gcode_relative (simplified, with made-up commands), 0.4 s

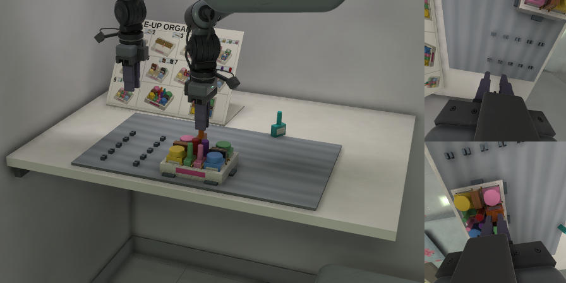R 261 91 118, 0 0 -100, 89 -46 0, 13. L 430 269 172, -1 0 -100, -89 46 1, 24. Base. Camera -1319 312 767, 90 -14 -40, -14 -99 3

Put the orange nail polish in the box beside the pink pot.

T1 G91 G1 X0.1 Y0.5 Z-10.2 A0.0 B0.0 C0.0 S0.0
